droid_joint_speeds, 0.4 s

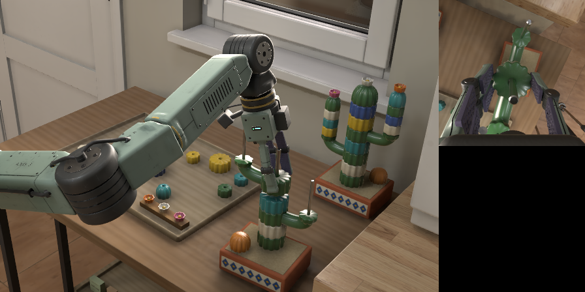R joints 89 106 -75 89 -89 100 -111, 633 -413 218, 9 -26 -96, -93 -37 1, 54. Torso joints 583. Base. Camera -208 -955 860, 67 54 -50, 64 -77 3

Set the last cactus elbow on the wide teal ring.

[0.01, -0.03, -0.03, 0.04, -0.03, -0.03, 0.02, 0.43, 0.000, 0.000, 0.000, 0.000]
